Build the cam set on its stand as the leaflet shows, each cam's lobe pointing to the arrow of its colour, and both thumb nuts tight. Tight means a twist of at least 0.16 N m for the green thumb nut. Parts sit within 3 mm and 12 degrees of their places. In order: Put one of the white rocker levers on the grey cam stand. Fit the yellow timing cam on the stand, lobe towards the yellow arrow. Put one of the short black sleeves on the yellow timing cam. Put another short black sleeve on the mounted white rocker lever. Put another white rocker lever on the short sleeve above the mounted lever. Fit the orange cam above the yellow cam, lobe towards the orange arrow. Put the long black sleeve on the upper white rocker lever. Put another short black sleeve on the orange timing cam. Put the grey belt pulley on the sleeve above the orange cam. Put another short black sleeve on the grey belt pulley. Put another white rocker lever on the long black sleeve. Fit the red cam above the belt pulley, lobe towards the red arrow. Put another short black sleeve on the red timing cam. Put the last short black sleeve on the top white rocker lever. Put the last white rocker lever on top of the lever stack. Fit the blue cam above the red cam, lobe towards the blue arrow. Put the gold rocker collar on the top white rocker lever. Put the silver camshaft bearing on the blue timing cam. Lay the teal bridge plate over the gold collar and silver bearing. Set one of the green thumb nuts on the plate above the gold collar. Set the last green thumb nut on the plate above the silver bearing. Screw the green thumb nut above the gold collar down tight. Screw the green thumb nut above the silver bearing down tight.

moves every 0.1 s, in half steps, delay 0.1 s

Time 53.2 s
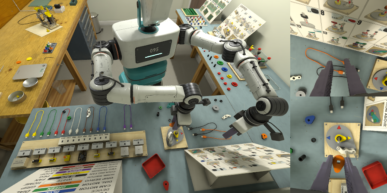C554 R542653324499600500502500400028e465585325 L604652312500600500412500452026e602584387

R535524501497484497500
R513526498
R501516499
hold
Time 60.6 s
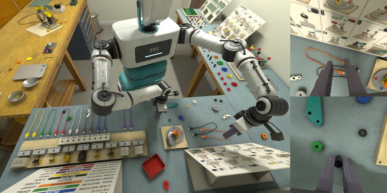C554 R524688358500600499511500401017e461600323 L604652312500600500412500452026e602584387

R503454491500506500500 L522514541500492500500
R507442479500514500500 L531520560500490500500
R513442457500532500500 L540526580500486500500
R520444436500548500500 L546530591500484503500e569496586
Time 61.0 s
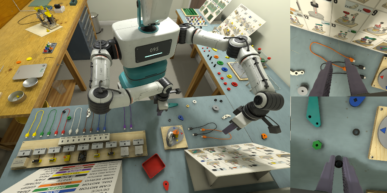C554 R525679356500600500506499400017e460595322 L609655321501600500415501447029e612583396

R525442419500558500500 L548532594500482503500
R528440410500562500500 L547532595501482501500
R528438410500564500500 L547532595503484500500
R528438413500564500500 L548530594501484499500
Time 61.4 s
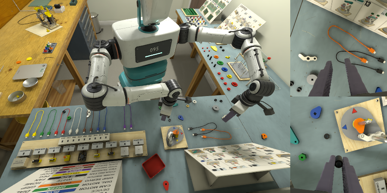C554 R530666339500600500464500407017e458589323 L619662342500600499423500436029e626584416

R525444422497558500500e517468508 L548532594501482501500
R521454435497548500500 L547532595501482501500e523514589
R516472449497536500500 L547532595501484501500
R511490463499524499500 L548532594501484499500
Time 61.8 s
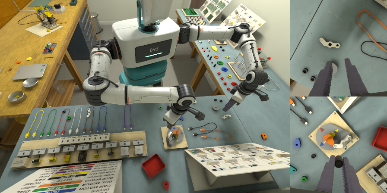C554 R536654322500600500428500431017e461583324 L629669363500600500432500426029e633587437

R507510481500512500500 L547534592503484500500
R503520494500504500500 L543536586501484501500
R500516497 L532546564500488500500
L521552539501494499500
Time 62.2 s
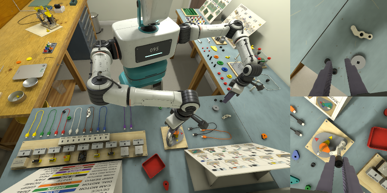C554 R538654317500600500420500440017e463584324 L639677383500600500442500419029e634593456

L507544518
R500500500 L503530506500498500500
L500516500
L500504500
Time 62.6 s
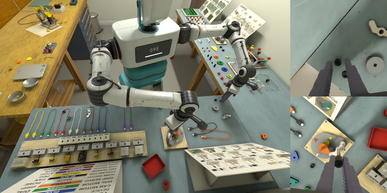C554 R538655317500600500420500440017e463584324 L642686389500600500445500417029e634596460

hold
hold
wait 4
R501508499 L499506501
R501516499 L499516504
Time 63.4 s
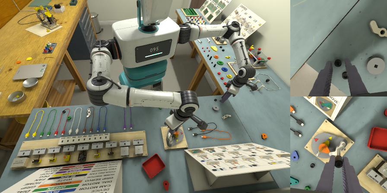C554 R538655317500600500420500440017e463584324 L642687389500600500445500417029e634596460

R501524499 L499520504
R500528500 L500518503500500500471
R500538500 L500512500
R500550500
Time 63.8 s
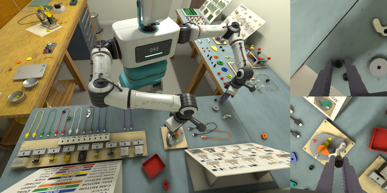C554 R538660317500600500420500440017e463587324 L641690389500600500445500417029e634597459

R500560500
R500560500
R500544500
R500528500
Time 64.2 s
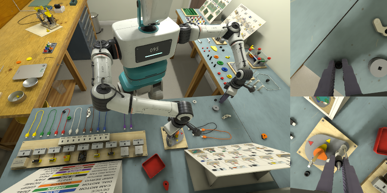C554 R538672317500600500420500440017e464593323 L641691389500600500445500417017e634597459

hold
R500504500
hold
hold
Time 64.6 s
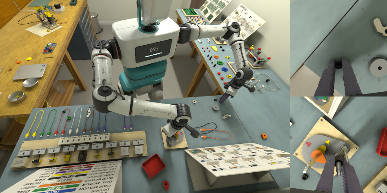C554 R538676317500600500420500440017e464595323 L641691389500600500445500417017e634597459

R500502500500502500510
R500502500500502500507
hold
hold
hold
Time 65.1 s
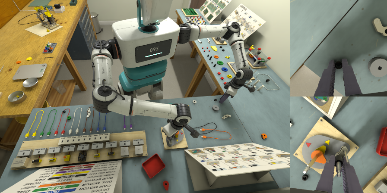C554 R538676317500600500419500441020e464595323 L641691389500600500445500417017e634597459

hold
R500490500 L500492500
R500478500 L500480500
R500456500 L493464496e497486503
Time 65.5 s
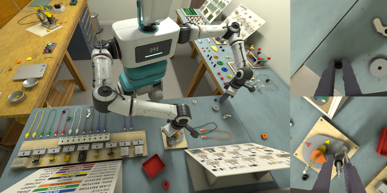C554 R538675317500600500419500441024e464595323 L641690389500600500445500417017e634597459

R500428500 L481452488
R499404499 L458450471503502500500
R500390500 L430462455
R500382500 L413468441500502500500
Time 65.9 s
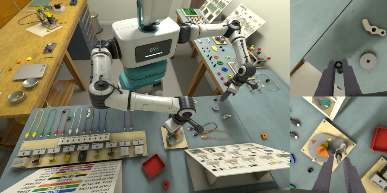C554 R538660317501600500419500441024e463587324 L637681386500600500444500417017e634594458

R500380500 L405472437
R493384502 L404470435499504501500e494474419
R484392502 L404470435e487468413
R465414499 L404470435499502501500
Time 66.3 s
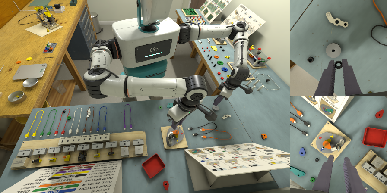C554 R537634317500600500419500441024e463575327 L616674372501600501443501418017e634589442

R436450497 L404470435499502501500
R412488496 L403470434501504501500
R397520495e398508493 L403470434e459476407
R388538495 L404470435499502501500e452476412
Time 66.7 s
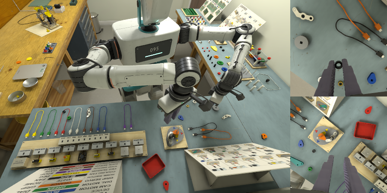C554 R525622316501600499419500441024e451570327 L595667357500600501441501419017e628583422

R387544496 L405470434497502500500e446478418
R387544496 L404472435497504500500e439484419
R387544496 L404470435499504501500e432486423
R388544498 L407470435e428490428
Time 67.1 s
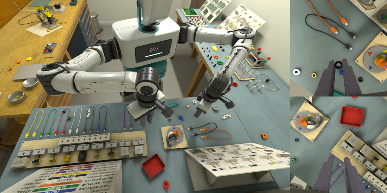C554 R499631315501600499419500441024e426576328 L574661342501600501439501420017e616579402

R387542496 L408470437499502501500e424490435
R392540496 L420480448
R404538496 L438490457497502500500
R426528499 L463504472
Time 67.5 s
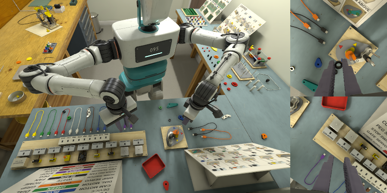C554 R475640314501600500419501441024e403584336 L554655329500600501438501421017e599577387

R453518499 L484518488
R476510499 L496522496
R490504499
L500502500
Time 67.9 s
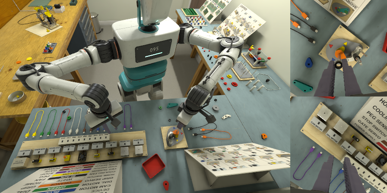C554 R463645313501600500419500441024e394589343 L549657325500600500438500422017e595579383

hold
hold
L501508499
L500516497
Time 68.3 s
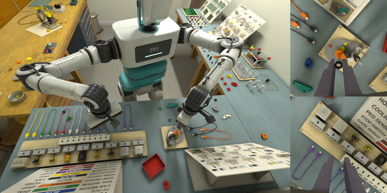C554 R463645313500600500419500441024e394589343 L549658325500600500438500422017e595579383

L499522499
L500528500
L500540500
L500550500
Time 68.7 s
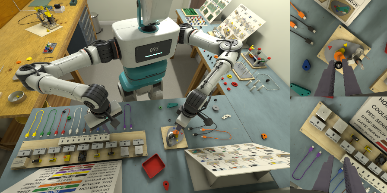C554 R463645313500600500419500441024e394589343 L549663325500600500438500422017e595582382

L500558500e496522493
L500558500
L500544500
L500528500
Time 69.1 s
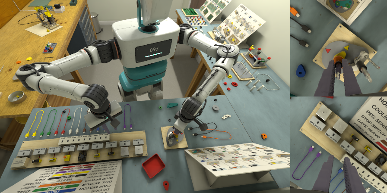C554 R463645313500600500419500441024e394589343 L549676325500600500438501422017e594587381

L500512500
hold
hold
L500500500500500500510
L500500500500500500507
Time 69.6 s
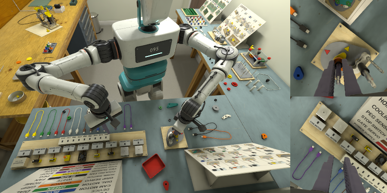C554 R463645313500600500419500441024e394589343 L549678325500600500438500422017e594589380

hold
hold
L500494500
L500480500
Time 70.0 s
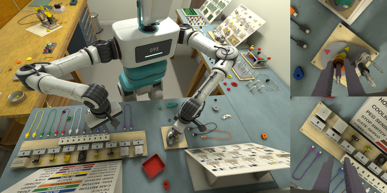C554 R463645313500600500419500441024e394589343 L549678325500600500438500422024e594589380

L500458500
L500432500
L501416501e502456510
L501416501e499454510
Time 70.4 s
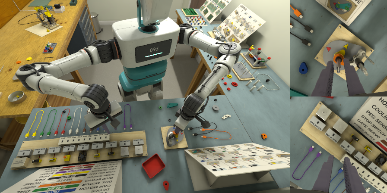C554 R463645313500600500419500441024e394589343 L549666325500600500438500422024e595585382

L510434507500500500531e507466513
L529464516e524480521
L551490530e544490532
L574504544501498501500e563496547
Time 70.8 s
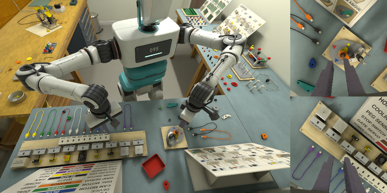C554 R463645313500600500419500441024e394589343 L553655327500600500438500422027e598577385

L591510552501496501500
L600512558501496499500
L600514560
L600514560501498499500e564508581
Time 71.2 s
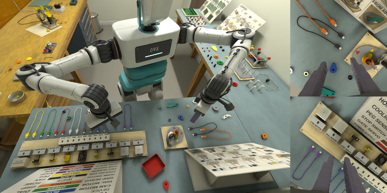C554 R463645313500600500419500441024e394589343 L573657339500600500440500420055e613577399

L602514562503496500500e557508585
L602512559e548512583
L602512559501496499500e543516586
L600512560e536518587
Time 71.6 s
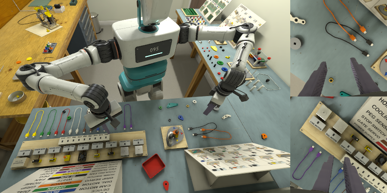C554 R463645313500600500419500441024e394589343 L596660353500600500441500419055e626580418

L600518560501496499500e530524587
L597524558e521524576
L584538551e514524561
L566556538500498500500e509526545
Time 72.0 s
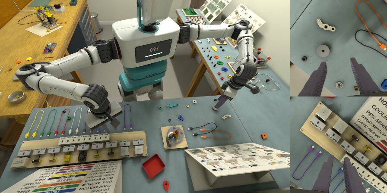C554 R463645313500600500419500441024e394589343 L617664367500600500443500418055e633585437

R500500500 L544570526
L526576514
L510566507
L501546501
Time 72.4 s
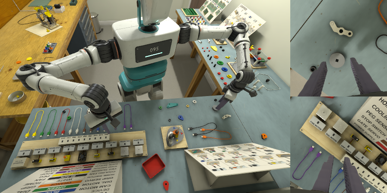C554 R463645313500600500419500441024e394589343 L626680372499600500444500417055e634591443

L500526500
hold
hold
L499500499
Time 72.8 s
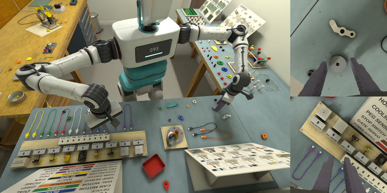C554 R463645313500600500419500441024e394589343 L626685372500600500444500417055e634593442

hold
L500506503
L499516507
L499526507
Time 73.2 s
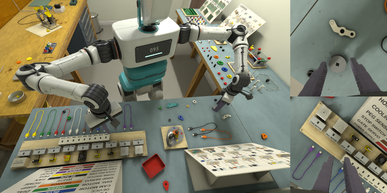C554 R463645313500600500419500441024e394589343 L626686372500600500444500417055e634593442

L500528503
L500522500
hold
hold
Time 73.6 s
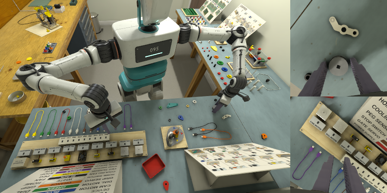C554 R463645313500600500419500441024e394589343 L626691373500600500444500417055e634595442

L500498500500498500460
L500500500500498500460
L500500500500500500460
hold
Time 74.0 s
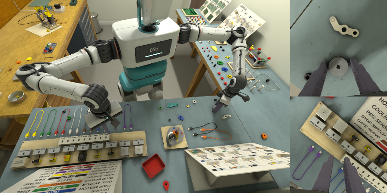C554 R463645313500600500419500441024e394589343 L626691373500600500445500417050e634595442

L500500500500500500460
L500500500500500500490
L500500500500500500490
L500500500500500500490
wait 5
L500488500
L499472499e500486506
L489456492500502500500e499480499
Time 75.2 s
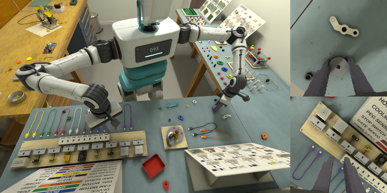C554 R463645313500600500419500441024e394589343 L626690373500600500445500417042e634595442

L476448485500504500500
L451454470501508499500
L426462456501512501500
L414466448500514500500e485478430
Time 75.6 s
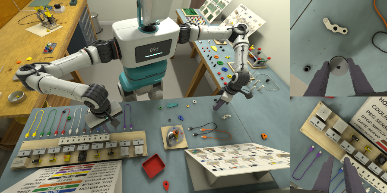C554 R463645313500600500419500441024e394589343 L620680369500600500442500419042e634591440

L410466444500514500500e479474424
L407466444500514500500e472476420
L407466444499514501500e466480420
L408466442499514501500e462478424
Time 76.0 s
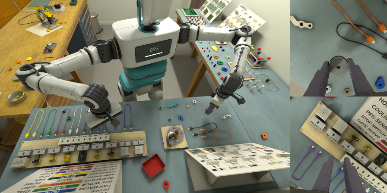C554 R463645313500600500419500441024e394589343 L600672357501600501433501425042e629586423

L407466441499514501500
L407466444500516500500
L407466444500516500500
L407466444499514501500e438484432
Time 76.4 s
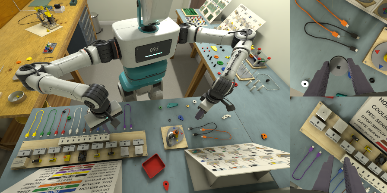C554 R463645313500600500419500441024e394589343 L580665344501600501425501434042e619582405

L407466444499514501500e432486435
L411466445499514501500e431488442
L420472451499512501500e433494449
L438482460499510501500e444496463
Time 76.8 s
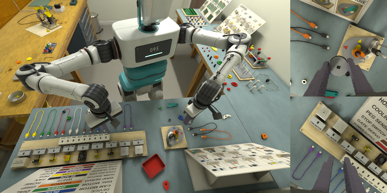C554 R463645313500600500419500441024e394589343 L559657331500600501418501442042e604579389

L456498474499508501500e461504474
L476512485
L491520494
L501514499
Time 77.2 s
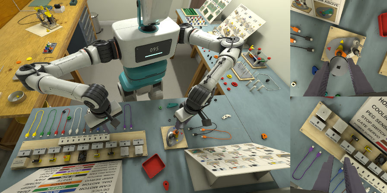C554 R463645313500600500419500441024e394589343 L549656325500600501415500447042e595579383

L501506501
hold
L500500500
hold
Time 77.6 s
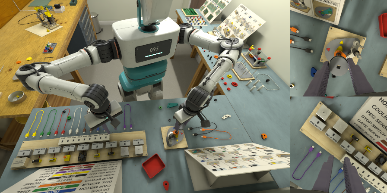C554 R463645313500600500419500441024e394589343 L549658324500600500415500447042e595580383

L500504500
L500508500
L501510499500498500500
L501508499
L500504500
